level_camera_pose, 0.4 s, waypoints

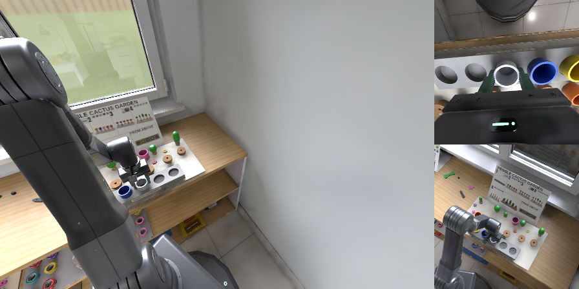R -344 640 419, 0 100 0, -85 0 -53, 49. Base. Camera 702, 0 69 73, 100 0 0
R414660355500600500415500447049 B500500500

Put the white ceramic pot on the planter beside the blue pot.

R414660355500600500415500447061
